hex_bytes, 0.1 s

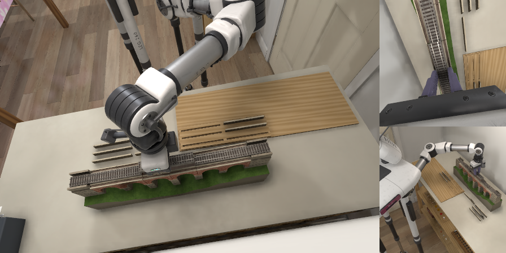R -118 483 172, 0 100 -1, -14 1 99, 25. Base. Camera 670, -10 87 48, 99 12 0

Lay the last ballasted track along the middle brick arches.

80080080E800800800CFA800800800
